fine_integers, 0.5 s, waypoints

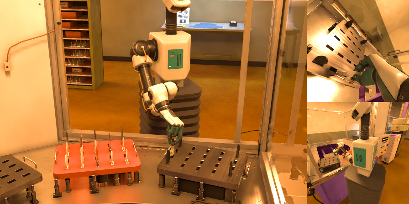R 564 -187 165, 21 -23 -95, 75 66 1, 1, tips 15 39 124, 23 55 125, 7 54 126, -10 43 55, -22 42 51. Base. Camera 1911 -667 879, -90 26 -35, 28 96 0
56449,-18671,16530,11815,25901,-1736,70,1524,3905,12448,2295,5543,12529,722,5408,12599,-979,4292,5550,-2170,4175,5069,0,0,0

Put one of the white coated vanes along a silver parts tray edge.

56707,-18811,15266,11811,25897,-1742,33,1424,5305,11948,2193,4967,12319,527,4632,12184,-990,4315,5515,-2098,4096,5122,1,-1,0
